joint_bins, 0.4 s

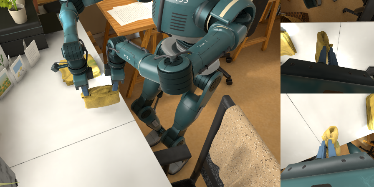R joints 76 26 -85 91 -100 89 92, 464 -80 183, -5 1 -100, -46 -89 1, 8. L joints 92 12 -108 109 79 -70 72, 359 -28 182, 10 -7 -99, 47 88 -2, 8. Torso joints 432. Base. Camera 726 572 931, -42 -51 -75, -77 63 1

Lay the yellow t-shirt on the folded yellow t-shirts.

131 144 133 146 132 133 151 10 133 126 134 128 137 125 105 10 128 128 128 128
